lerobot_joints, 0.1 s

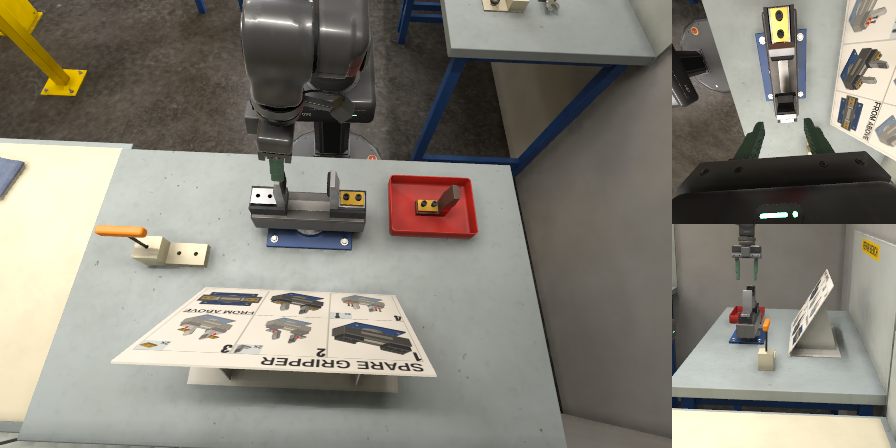R joints -1 23 84 -8 74 -85, 516 -83 257, 0 -13 -99, 100 -2 0, 56. Torso joints 486. Camera 830 9 719, -39 1 -92, -1 100 2
{"j1.pos": -1.4, "j2.pos": 22.9, "j3.pos": 83.9, "j4.pos": -7.9, "j5.pos": 73.6, "j6.pos": -85.3, "grip.pos": 51, "t1.pos": 486.2}

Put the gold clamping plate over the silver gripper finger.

{"j1.pos": -6.1, "j2.pos": 21.8, "j3.pos": 84.0, "j4.pos": -6.9, "j5.pos": 75.3, "j6.pos": -81.0, "grip.pos": 51, "t1.pos": 486.2}
